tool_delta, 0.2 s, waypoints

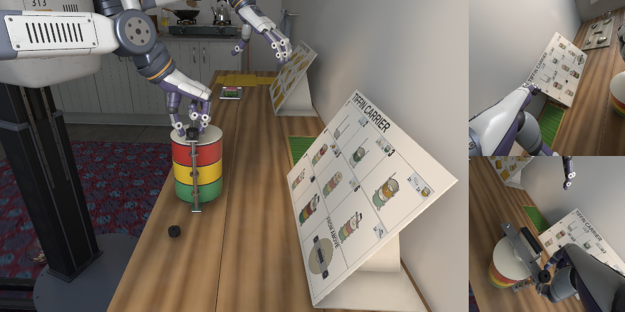R -88 257 604, 0 100 0, 90 0 43, 17, tips 17 24 125, 15 67 126, 6 45 69, -10 42 62, -22 40 56. L 62 160 854, 0 100 0, -75 0 66, 96, tips 15 35 108, 21 -128 108, 4 -128 109, -12 -129 106, -31 -124 85. Base. Camera 473, 0 47 88, 100 -1 0

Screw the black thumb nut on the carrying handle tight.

R500500500500500500496t485504500i513497500m500500499r500500500l500500500 L500500500t500500500m500500500r500500500l500500499
